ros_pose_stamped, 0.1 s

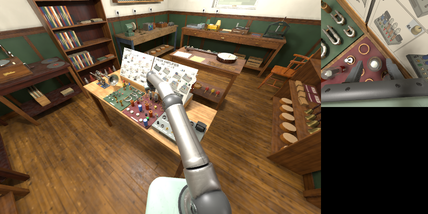R 797 312 108, 37 15 -91, 38 -93 0, 56. Head 5 46. Camera 13 156 718, 70 6 -72, 8 -100 0
pose: {position: {x: 0.7967, y: 0.3116, z: 0.1084}, orientation: {x: -0.960, y: -0.188, z: -0.203, w: 0.039}}
gripper: {position: 0.0563}
head: {pan: 0.079, tilt: 0.799}

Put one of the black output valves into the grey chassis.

pose: {position: {x: 0.7985, y: 0.3126, z: 0.0939}, orientation: {x: -0.960, y: -0.188, z: -0.204, w: 0.039}}
head: {pan: 0.077, tilt: 0.799}
